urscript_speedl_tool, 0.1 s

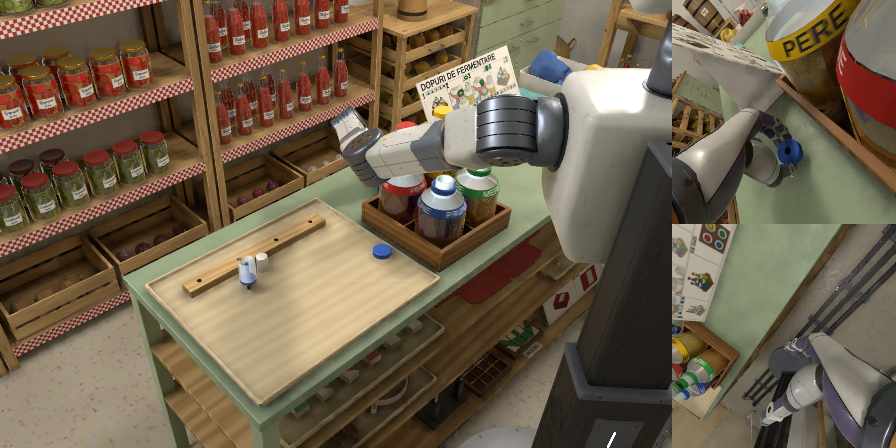R 756 693 1350, -78 33 -52, 16 92 36, 96, tips 15 -12 123, 21 106 124, 4 106 125, -13 107 122, -28 104 102. L 133 933 1426, 1 100 -2, -87 0 -49, 30, tips 15 -22 124, 25 -69 125, 4 -65 125, -10 -40 61, -21 -40 55. Base. Camera 963, 0 61 80, 100 0 0

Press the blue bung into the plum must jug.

speedl(in_tool([0.000, 0.000, 0.000, 0.00, 0.00, 0.00]), a=5) # right
rq_move(0) # right
set_thumb([0.000, 0.000, 0.000]) # right
set_index([0.000, 0.000, 0.000]) # right
set_middle([0.000, 0.000, 0.000]) # right
set_ring([0.000, 0.000, 0.000]) # right
set_little([0.000, 0.000, 0.000]) # right
speedl(in_tool([0.002, -0.001, -0.062, 0.00, 0.00, 0.00]), a=5) # left
rq_move(214) # left
set_thumb([-0.001, -0.010, -0.007]) # left
set_index([-0.005, 0.002, -0.009]) # left
set_middle([0.000, 0.000, 0.000]) # left
set_ring([0.000, 0.000, 0.000]) # left
set_little([0.000, 0.000, 0.000]) # left
set_base([0.000, 0.000, 0.00])
